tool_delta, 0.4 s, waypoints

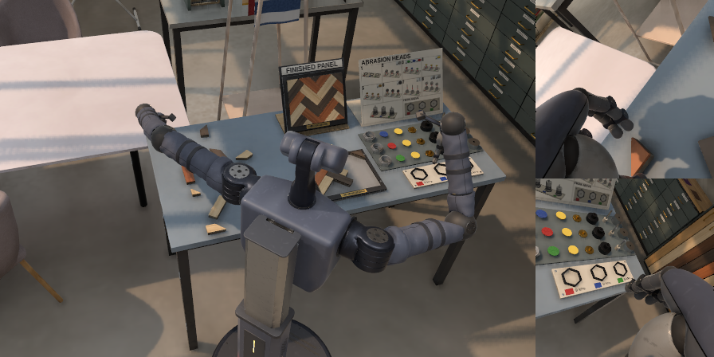R 637 1170 1288, 0 100 0, 52 0 85, 96, tips 15 -12 123, 21 106 124, 4 106 125, -13 107 122, -28 104 102. L -388 1491 1687, 0 100 0, -10 0 -100, 47, tips 15 -16 125, 24 -78 125, 7 -78 125, -10 -40 66, -22 -39 59. Base. Camera 1530, 3 72 69, 100 -5 0

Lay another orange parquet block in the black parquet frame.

R500500500t500500500 L500499520500500500501t500500500i500500500r500500500l500500499 B500500500
